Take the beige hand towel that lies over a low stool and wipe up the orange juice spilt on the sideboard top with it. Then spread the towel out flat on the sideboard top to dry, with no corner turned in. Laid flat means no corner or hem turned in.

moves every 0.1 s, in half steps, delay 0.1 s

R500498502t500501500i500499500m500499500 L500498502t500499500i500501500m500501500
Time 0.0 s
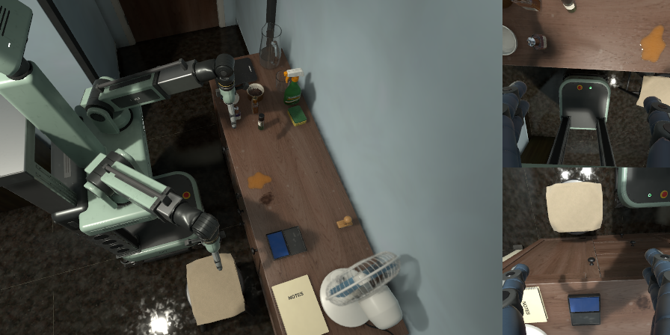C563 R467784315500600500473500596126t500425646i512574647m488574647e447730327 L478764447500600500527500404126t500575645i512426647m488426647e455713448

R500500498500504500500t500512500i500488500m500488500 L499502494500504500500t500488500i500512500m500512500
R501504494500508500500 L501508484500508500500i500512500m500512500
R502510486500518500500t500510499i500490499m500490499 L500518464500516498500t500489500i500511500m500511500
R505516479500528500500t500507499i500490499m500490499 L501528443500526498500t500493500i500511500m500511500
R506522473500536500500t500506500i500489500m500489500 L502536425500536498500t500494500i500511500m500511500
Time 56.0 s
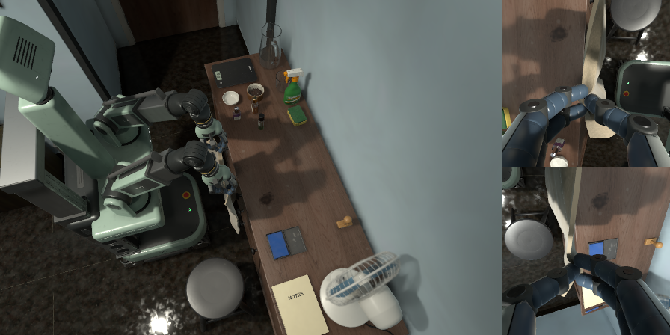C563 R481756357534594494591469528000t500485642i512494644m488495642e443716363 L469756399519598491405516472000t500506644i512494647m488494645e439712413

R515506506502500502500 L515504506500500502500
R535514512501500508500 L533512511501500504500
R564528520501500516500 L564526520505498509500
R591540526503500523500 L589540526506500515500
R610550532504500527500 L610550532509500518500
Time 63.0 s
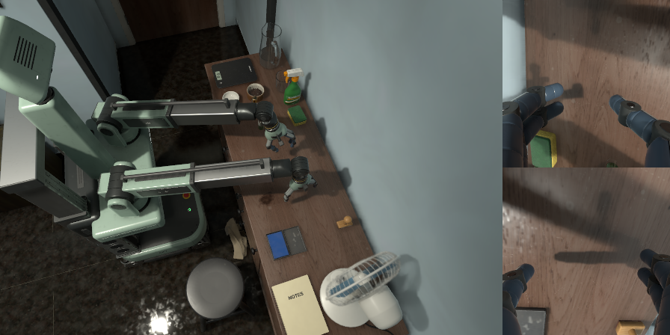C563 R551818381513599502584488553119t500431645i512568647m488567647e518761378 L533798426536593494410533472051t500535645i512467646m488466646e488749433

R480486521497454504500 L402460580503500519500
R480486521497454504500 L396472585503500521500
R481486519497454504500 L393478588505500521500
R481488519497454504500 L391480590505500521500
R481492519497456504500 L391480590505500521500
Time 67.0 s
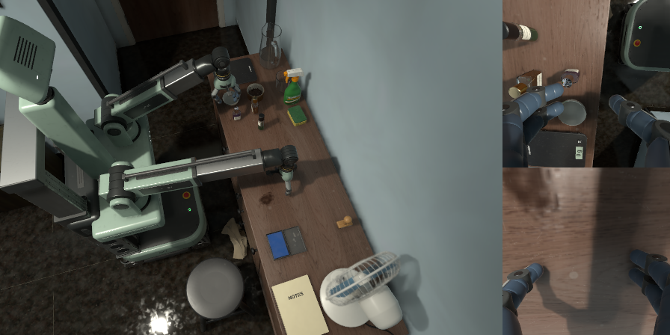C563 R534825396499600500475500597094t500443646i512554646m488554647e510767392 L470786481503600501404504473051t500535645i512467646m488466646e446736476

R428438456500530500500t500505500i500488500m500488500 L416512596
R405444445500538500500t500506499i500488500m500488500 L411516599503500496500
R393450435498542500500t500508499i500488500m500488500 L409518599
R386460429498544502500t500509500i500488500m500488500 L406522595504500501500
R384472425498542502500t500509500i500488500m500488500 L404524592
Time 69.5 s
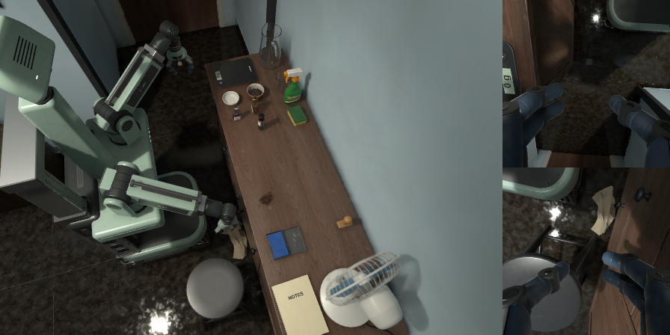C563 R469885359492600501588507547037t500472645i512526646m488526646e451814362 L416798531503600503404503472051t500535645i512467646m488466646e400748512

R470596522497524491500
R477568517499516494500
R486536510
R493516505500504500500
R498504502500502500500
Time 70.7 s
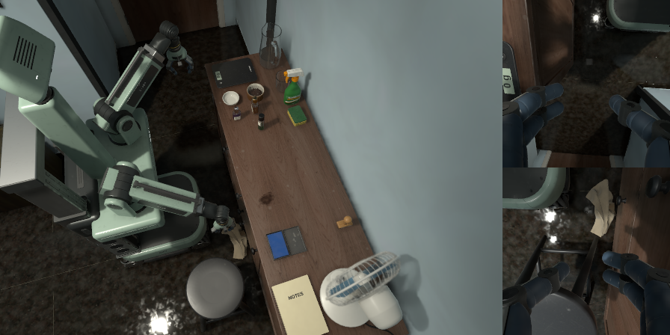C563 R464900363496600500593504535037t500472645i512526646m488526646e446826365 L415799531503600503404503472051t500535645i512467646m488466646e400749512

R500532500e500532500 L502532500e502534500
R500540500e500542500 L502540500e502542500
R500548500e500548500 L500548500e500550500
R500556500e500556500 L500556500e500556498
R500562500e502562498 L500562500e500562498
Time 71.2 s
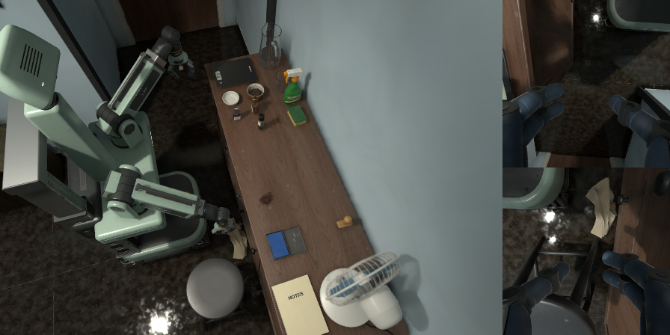C563 R464908363496600500593504536037t500472645i512526646m488526646e445835365 L416808531503600503404503472051t500535645i512467646m488466646e400758512

R500560500e500560500 L500560500e500560498
R500558500e500558500 L500558500e500558498
R500552500e500554500 L500552500e500554498
R500554500e500556500 L500554500e502556500
R500554500e500556500 L500554500e502556500
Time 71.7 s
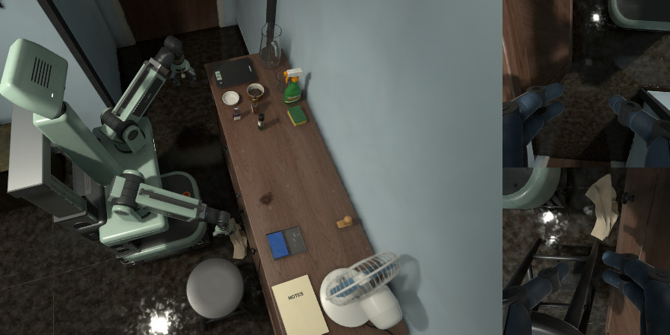C563 R464921363496600500593504536037t500472645i512526646m488526646e446848365 L416820531503600503404503472051t500535645i512467646m488466646e400771512

R500554500e500556500 L500554500e502556500
R500554500e500556500 L500554500e502556500
R500556500e500556500 L500556500e500558500
R502554500e500554500 L500554500e500556498
R502548500e500548500 L500548500e500550498
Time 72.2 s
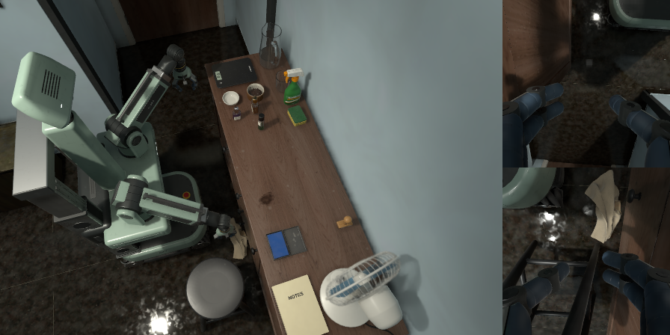C563 R464933363496600500593504536037t500472645i512526646m488526646e446860365 L416832531503600503404503472051t500535645i512467646m488466646e400783512

R500542500e500544500 L500542500e500542498
R500542500e500544500 L500542500e502544500
R500546500e500548500 L502546500e502548500
R500552500e500554500 L502552500e502552500
R500554500e500554500 L500552498e502554498
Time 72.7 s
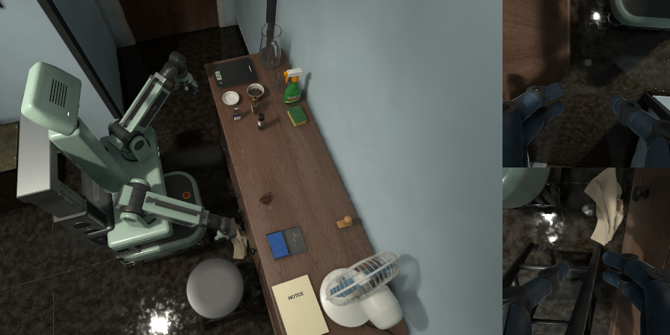C563 R464942363496600500593504536037t500472645i512526646m488526646e446869365 L416842531503600503404503472051t500535645i512467646m488466646e400792512

R500546500e500546500 L500544498e500548498
R500546500e500548500 L500546500e502548500
R500548500e500550500 L500548500e502550500
R500550500e500552500 L500552500e502552500
R500546500e500548500 L500546500e502548500
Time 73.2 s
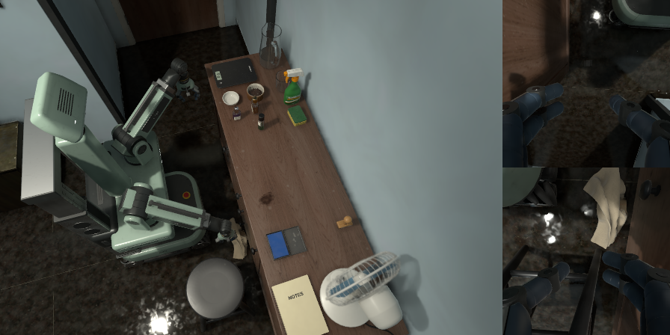C563 R464953363496600500593504536037t500472645i512526646m488526646e446880365 L416853531503600503404503472051t500535645i512467646m488466646e400803512

R500546500e500548500 L500546500e502548500
R500548500e500550500 L500546500e502548500
R500548500e500550500 L500548500e502550500
R500550500e500552498 L500550500e502552500
R500554500e500554500 L500554500e500556500
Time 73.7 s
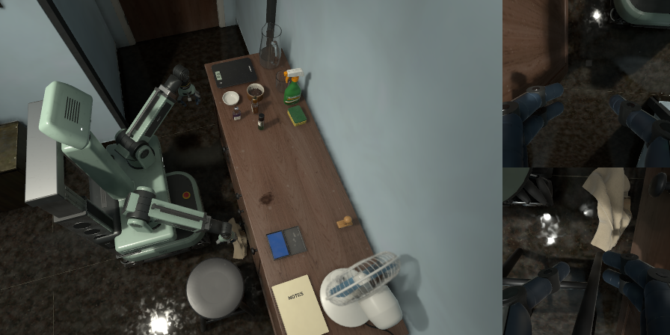C563 R464962363496600500593504536037t500472645i512526646m488526646e446888365 L416862531503600503404503472051t500535645i512467646m488466646e400811512

R500552500e500554500 L500552500e502552500
R500546500e500546500 L500544500e500548502
R500544500e500546500 L502544500e502546500
R500550500e500552500 L502550500e502552500
R500554500e500556500 L500556500e502556500
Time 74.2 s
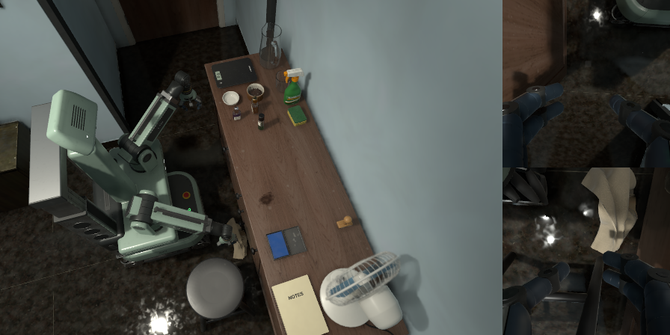C563 R464973363496600500593504536037t500472645i512526646m488526646e446899365 L416872531503600503404503472051t500535645i512467646m488466646e400822512

R500550500e500552498 L500550500e500552500
R500550500e500552500 L500550500e500552500
R500552500e500554500 L500552500e502554500
R500554500e500554500 L500554500e500556498
R500554500e500556500 L500554500e502556500
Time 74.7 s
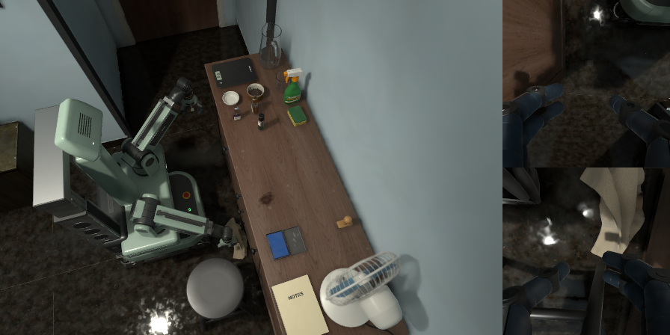C563 R464985363496600500593504536037t500472645i512526646m488526646e445912365 L416885531503600503404503472051t500535645i512467646m488466646e400835512

R500554500e500556500 L500552500e502554500
R500548500e500552500 L500548500e502550500
R502542500e500546500 L500542500e502546500
R502534500e500536500 L500534500e502538500
R500526500e500528500 L500526500e502528500
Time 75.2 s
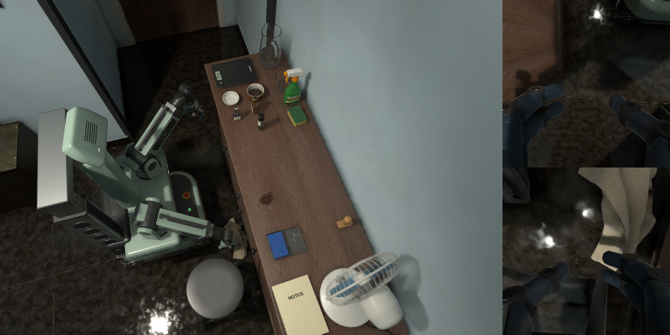C563 R464996363496600500593504536037t500472645i512526646m488526646e446923365 L416895531503600503404503472051t500535645i512467646m488466646e400846512

R500518500 L500518500
hold
hold
hold
hold
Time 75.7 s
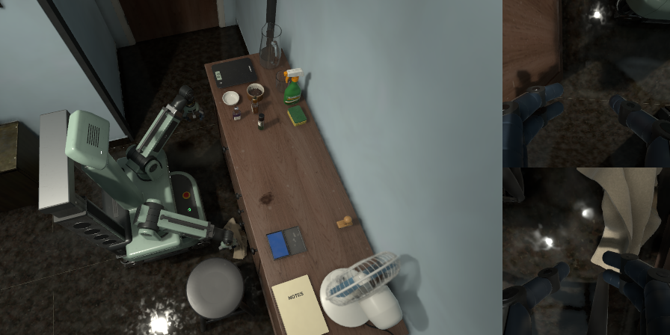C563 R464999363496600500593504536037t500472645i512526646m488526646e446925365 L416898531503600503404503472051t500535645i512467646m488466646e400848512

R496504512500498500500
R491510529500496500500t500506498i500496499m500496499
R485520558500494502500t500503500i500498500m500497500
R479528582500492502500t500508498i500494499m500494499
R472536603500490502500t500499501i500501501m500501501
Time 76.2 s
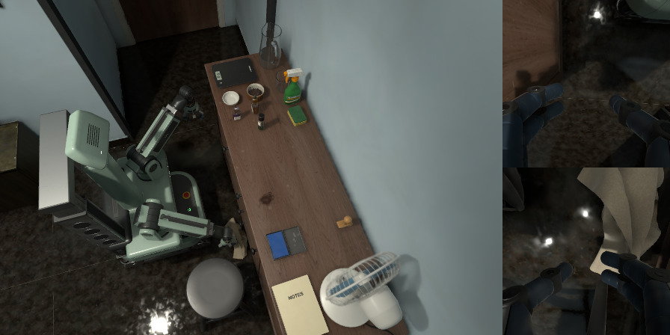C563 R463999370495600499592504538029t500477645i512523646m488523646e444927371 L415898531503600503404503472051t500535645i512467646m488466646e400848512

R464540612500488502500i500501501m500501501
R460540611500488502500
R459538603500490500500
R465530582502492500500
R475520559
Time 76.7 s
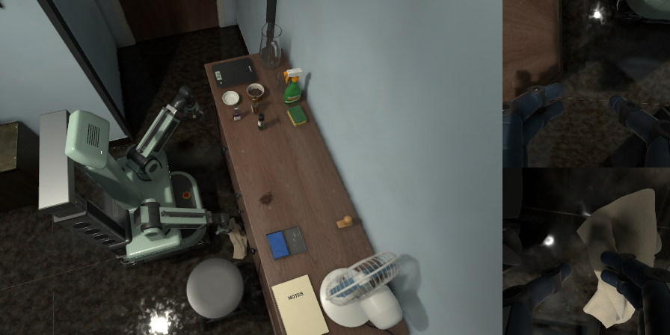C563 R455999392495600498589505545032t500475645i512524647m488524647e439933389 L416898531503600503404503472051t500535645i512467646m488466646e400848512

R485512534502496500500
hold
hold
hold
hold
Re500502500 Le502502500
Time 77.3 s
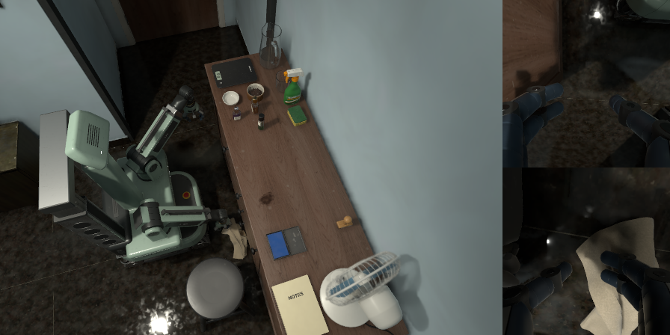C563 R453999397495600499588505547032t500475646i512524647m488524647e438935392 L415898531503600503404503472051t500535645i512467646m488466646e400848512

R500508500e500510500 L502508500e502510500
R500526500e500526500 L502524500e502528500
R500544500e500544500 L500544500e502546498
R500558500e502558500 L500558500e500558498
R500562500e502562500 L500562500e500562498
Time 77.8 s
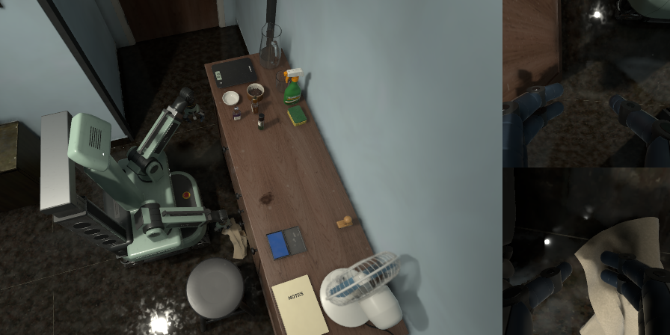C563 R453999397495600499588505547032t500475646i512524647m488524647e438938392 L416903531503600503404503472051t500535645i512467646m488466646e400852512

R500558500e500558500 L500558500e500560498
R500544500e500546500 L500544500e502546500
R500526500
L500508500
R500502500
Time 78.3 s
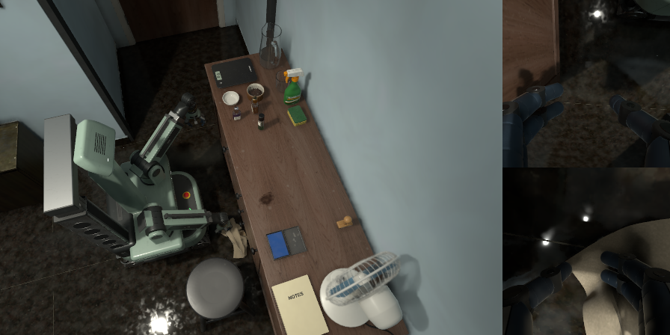C563 R453999397495600499588505547032t500475646i512524647m488524647e438949392 L416913531503600503404503472051t500535645i512467646m488466646e400863512

hold
Rm500500499
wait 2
R504504499
R509508497
R509512497m500500501
R504512499
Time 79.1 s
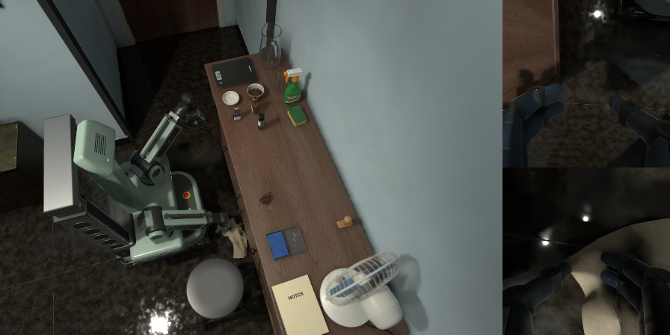C563 R454999396495600499588505547032t500475646i512524647m488523646e439950392 L416913531503600503404503472051t500535645i512467646m488466646e400863512

R502510500
R500508500
hold
Rm500502501
hold
R498504500500502502500
hold
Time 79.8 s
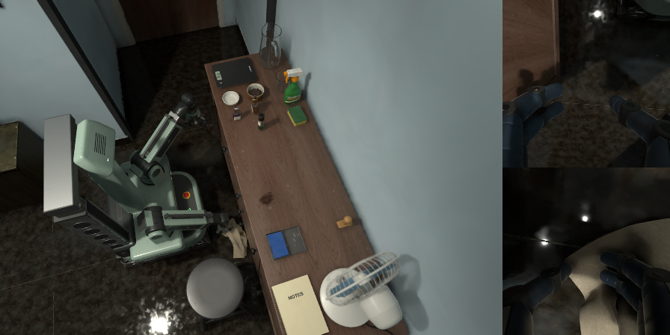C563 R455999397496600499588504547031t500475646i512524647m488523646e439951392 L416913531503600503404503472051t500535645i512467646m488466646e400863512

hold
Rm500503501
Rt500505500i500495500m500496500
hold
Rt500505500i500495500m500495500
Rt500505500i500495500m500496500
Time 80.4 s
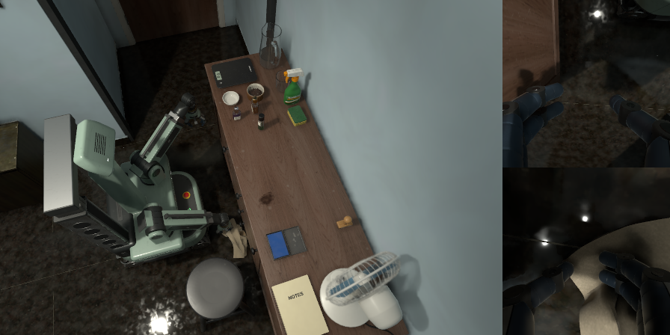C563 R455999397496600499589504546024t500479646i512520647m488520646e439952392 L416913531503600503404503472051t500535645i512467646m488466646e400863512

Rt500505500i500495500m500496500
Rt500505500i500495500m500496500
Rt500505500i500495500m500496501
Rt500505500i500495500m500496501
Rt500505500i500495500m500496500
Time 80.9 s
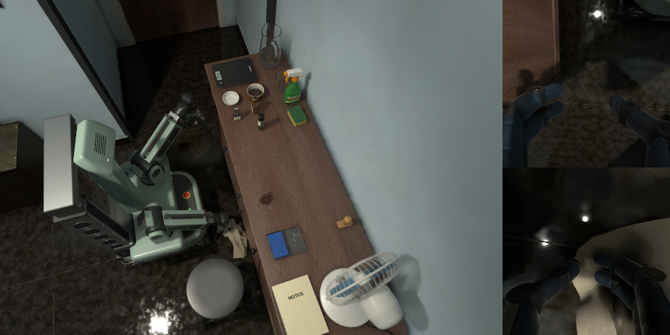C563 R455999397495600499589505546012t500486646i512515647m488515646e439952392 L416913531503600503404503472051t500535645i512467646m488466646e400863512

Rt500505500i500495500m500495500
Rt500505500i500495500m500495500
Rt500505500i500495500
Rt500506500i500494500m500495500
Rt500506499i500494499m500495500
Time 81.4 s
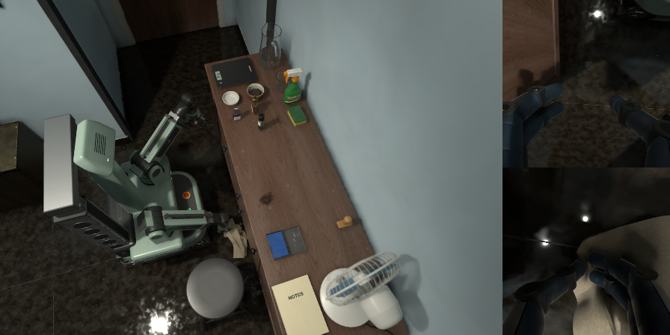C563 R455999397495600499589505546001t500492646i512510647m488510646e439952392 L416913531503600503404503472051t500535645i512467646m488466646e400863512

Rt500507499i500496499m500495500
Rt500502499i500498499m500495500
Rm500494500
Rm500494500
Rt500512494i500490496m500493496
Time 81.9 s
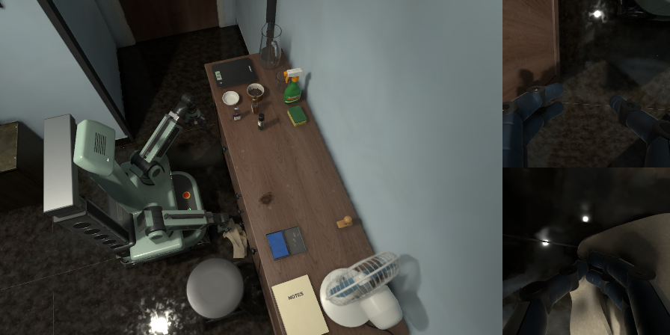C563 R455999397495600499589505546000t500493647i512509648m488505648e439951392 L416913531503600503404503472051t500535645i512467646m488466646e400863512

Rt500527484i500479489m500482489
Rt500538472i500469482m500473482
Rt500534472i500470481m500474482
Rt500532474i500474483m500475483
Rt500529476m500478485
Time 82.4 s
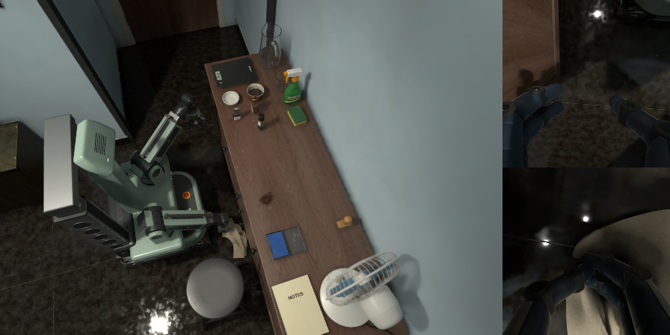C563 R454999397495600499589505546000t500509639i512497642m488494641e439952392 L416913531503600503404503472051t500535645i512467646m488466646e400863512

Rt500519484i500485491m500485491
Ri500485491
Rt500519483i500484490m500484490
Rt500518485i500483489m500483489
R500498500
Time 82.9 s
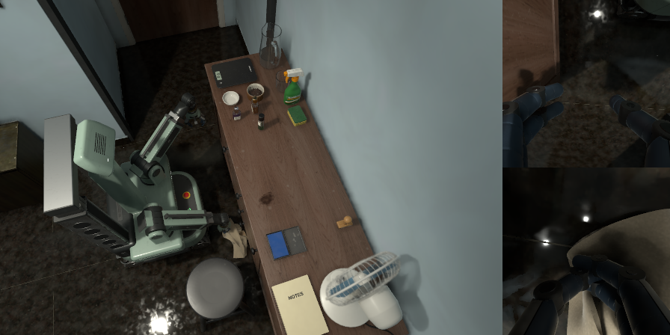C563 R454999397495600499589505546000t500514637i512493640m488492640e439952392 L416913531503600503404503472051t500535645i512467646m488466646e400863512

hold
hold
R500498500
hold
Ri500483489
R500498500t500518484
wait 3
R500498500
R500490500 L500492500
R500478500e500480500 L500478500e502480500
R500462500m500483489e500464500 L500462500e502464500
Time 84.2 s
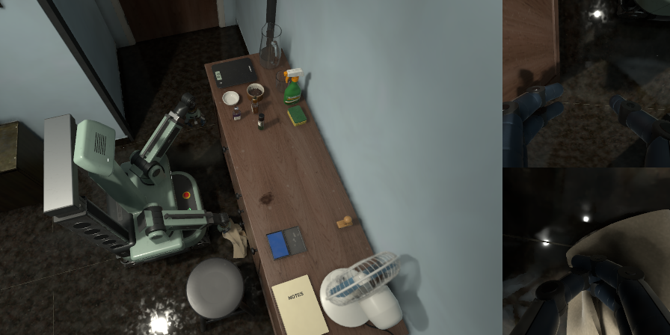C563 R454999397495600499589505546000t500514637i512493640m488491640e439950392 L416913531503600503404503472051t500535645i512467646m488466646e400862512

R502446500e500448500 L502446500e502448500
R502434500e500436500 L502434500e502438500
R500432500e500436500 L500432500e504434501
R500436500m500483488e498438500 L500434500e502438500
R500442500e500442500 L500442498e500442500
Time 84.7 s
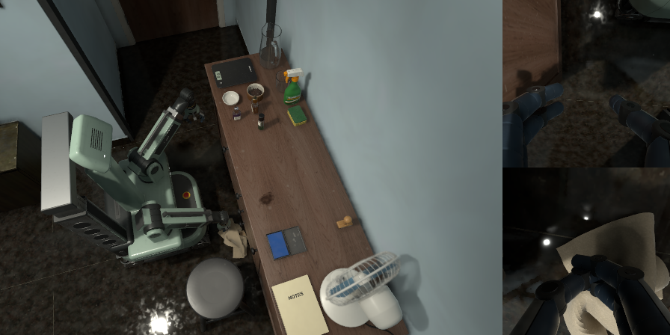C563 R454999397495600499589505546000t500514637i512493640m488492641e439938392 L416901531503600503404503472051t500535645i512467646m488466646e400849512

R500442500e500442500 L500442500e502442500
R500440500t500481508i500511506m500512506e500442500 L500442500e502442500
R500440500i500511507e500442500 L500440500e502442500
R500444500e500444500 L500442500e502444500
R500444500e500446500 L500442500e502444500
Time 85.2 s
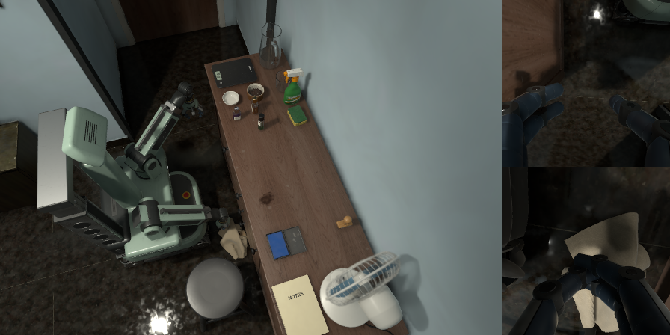C563 R454999397495600499589505546000t500510638i512495643m488494643e439926392 L416889531503600503404503472051t500535645i512467646m488466646e400837512

R500446500e500446500 L500444500e502446500
R500452500m500510505e500452500 L500452500e500452498
R500464500t500485506i500509504e502464502 L500466500e500464498
L500482498
hold
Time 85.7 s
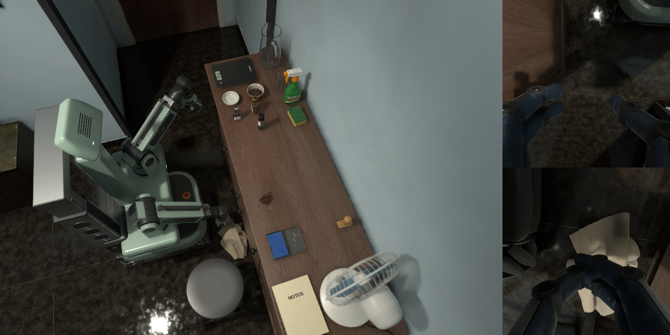C563 R454994397495600499589505546000t500509638i512495644m488494643e439917392 L416879531503600503404503472051t500535645i512467646m488466646e400828512

hold
Rm500511505
Ri500511505
Rt500485506
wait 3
Rt500486506m500512506
hold
Rt500486506
hold
